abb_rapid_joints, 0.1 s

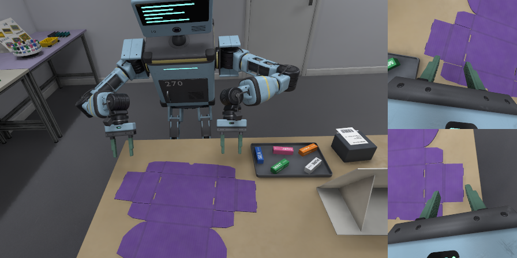R joints 89 40 -52 108 48 -91 47, 606 -210 133, 55 6 -83, 8 -100 -1, 54. L joints 115 48 -85 109 59 -75 61, 606 219 139, 57 -3 -82, -5 -100 0, 53. Torso joints 394. Base. Camera 1321 146 782, -80 -7 -60, -4 100 -6
T_ROB_R: MoveAbsJ [89.4,39.8,-52.0,107.9,48.0,-90.9,47.5], vmax, fine, tool0;
T_ROB_R: g_MoveTo 54.5;
T_ROB_L: MoveAbsJ [114.6,47.8,-85.0,108.8,58.6,-75.1,61.2], vmax, fine, tool0;
T_ROB_L: g_MoveTo 53.0;
Set_torso [393.6];
Set_base [0.0,0.0,0.0];

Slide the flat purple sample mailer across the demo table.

T_ROB_R: MoveAbsJ [90.5,36.0,-53.1,97.2,45.9,-83.1,40.3], vmax, fine, tool0;
T_ROB_R: g_MoveTo 21.7;
T_ROB_L: MoveAbsJ [113.6,44.8,-85.9,99.2,56.6,-67.9,55.6], vmax, fine, tool0;
T_ROB_L: g_MoveTo 20.2;
Set_torso [392.8];
